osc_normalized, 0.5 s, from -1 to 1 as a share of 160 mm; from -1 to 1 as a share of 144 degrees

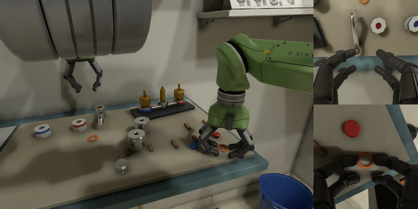R 318 -73 9, 0 0 -100, -50 -87 0, 27, tips 19 -21 130, 18 21 130, -18 18 130, -18 -18 130. L 623 277 137, 0 0 -100, 0 100 0, 37, tips 19 27 146, 18 -26 146, -18 -27 147, -18 26 146. Base. Camera -35 187 336, 89 -21 -41, -24 -97 -3

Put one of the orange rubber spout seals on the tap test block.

[0.005, 0.010, 0.092, 0.000, 0.000, 0.000, 0.83, 0.000, 0.022, -0.006, 0.000, -0.026, -0.006, 0.000, -0.028, -0.013, 0.000, 0.028, -0.010, 0.000, 0.002, 0.001, 0.000, 0.000, 0.000, 0.41, 0.000, 0.000, 0.000, 0.000, 0.000, 0.000, 0.000, 0.000, 0.000, 0.000, 0.000, 0.000, 0.000, 0.000, 0.000]
